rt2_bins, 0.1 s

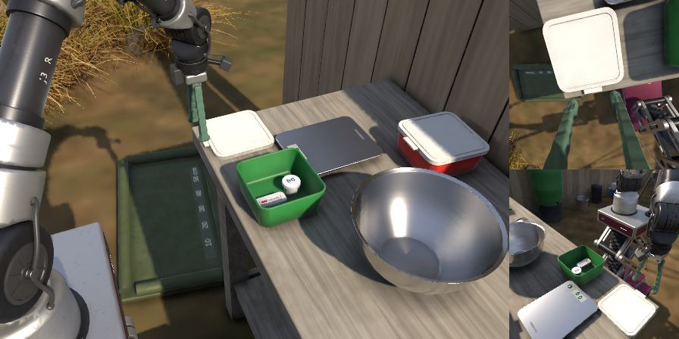R 426 421 58, 0 0 -100, 1 -100 0, 66. Camera 217 -412 710, 29 67 -68, 92 -39 0

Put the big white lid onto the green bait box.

0 128 127 121 128 128 129 101
